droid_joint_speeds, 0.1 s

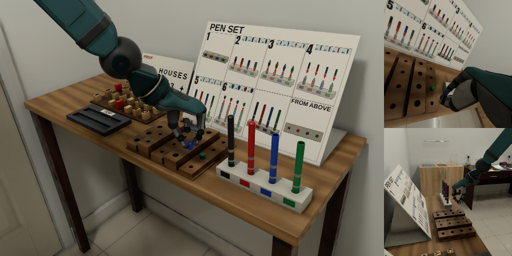R joints 17 30 116 -3 0, 587 -141 886, 0 0 -100, 96 -29 0, 0, tips 15 37 124, 16 60 125, 7 44 63. Torso joints 605. Camera 322 -692 1257, 39 78 -48, 88 -48 -7

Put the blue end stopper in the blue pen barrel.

[0.05, -0.29, -0.22, 0.53, -0.03, 1.00, 0.000, 0.000, 0.000, 0.000, 0.000, 0.000, 0.000, 0.000, 0.000, 0.000]
